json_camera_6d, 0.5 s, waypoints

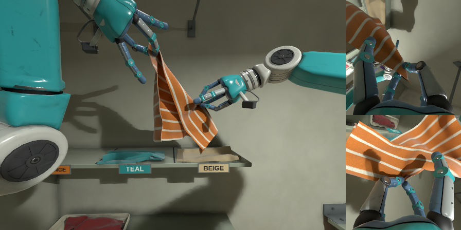R 94 -40 378, -83 40 38, -38 -91 13, 0, tips 0 -7 121, 76 0 122, 0 4 119, -76 0 122. L -48 -155 288, 62 34 70, -70 -14 70, 0, tips 0 5 120, 75 0 122, 0 -3 119, -81 0 120. Base. Head 3 2. Camera 1338, 0 -100 -4
{"right": {"position": [0.094, -0.040, 0.378], "rotation": [-0.400, 0.038, -0.916, -0.383, -0.915, 0.129], "gripper": 0.000, "thumb": [0.000, -0.007, 0.121], "index": [0.076, 0.000, 0.122], "middle": [0.000, 0.004, 0.119], "ring": [-0.076, 0.000, 0.122]}, "left": {"position": [-0.048, -0.155, 0.288], "rotation": [-0.338, 0.929, -0.149, -0.704, -0.145, 0.696], "gripper": 0.000, "thumb": [0.000, 0.005, 0.120], "index": [0.075, 0.000, 0.122], "middle": [0.000, -0.003, 0.119], "ring": [-0.081, 0.000, 0.120]}, "base": [0.000, 0.000, 0.000], "head": [0.053, 0.036]}

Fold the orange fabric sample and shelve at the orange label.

{"right": {"position": [0.062, -0.008, 0.370], "rotation": [-0.219, 0.039, -0.975, -0.377, -0.925, 0.048], "gripper": 0.000, "thumb": [0.000, 0.016, 0.102], "index": [0.076, 0.000, 0.121], "middle": [0.000, -0.024, 0.093], "ring": [-0.076, 0.000, 0.122]}, "left": {"position": [-0.028, -0.156, 0.269], "rotation": [-0.379, 0.917, -0.122, -0.597, -0.141, 0.790], "gripper": 0.000, "thumb": [0.000, -0.017, 0.102], "index": [0.076, 0.000, 0.122], "middle": [0.000, 0.025, 0.092], "ring": [-0.084, 0.000, 0.117]}, "base": [0.000, 0.000, 0.000], "head": [0.052, 0.038]}
